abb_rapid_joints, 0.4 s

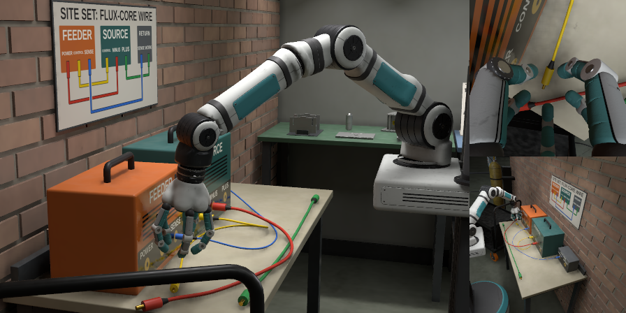R joints -48 50 70 -9 54 -105, 550 495 895, 17 0 -98, -91 38 -16, 52, tips 0 -34 147, 32 -11 147, 20 28 147, -20 27 146, -32 -10 147. Torso joints 647. Base. Camera 58 1761 1359, 27 -94 -20, -96 -28 1
MoveAbsJ [-47.9,49.7,70.2,-9.2,53.6,-104.6], vmax, fine, tool0;
g_MoveTo 51.7;
Set_thumb [0.0,-33.7,146.8];
Set_index [32.2,-10.5,146.9];
Set_middle [19.7,27.5,146.5];
Set_ring [-20.0,27.4,146.4];
Set_little [-31.6,-10.2,146.7];
Set_torso [646.6];
Set_base [0.0,0.0,0.0];

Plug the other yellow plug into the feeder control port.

MoveAbsJ [-44.9,57.7,62.4,-0.6,59.2,-112.4], vmax, fine, tool0;
g_MoveTo 51.5;
Set_index [32.2,-10.6,146.7];
Set_middle [19.9,28.0,146.7];
Set_ring [-20.0,27.3,146.4];
Set_little [-31.7,-10.3,146.8];
Set_base [0.1,0.1,0.0];
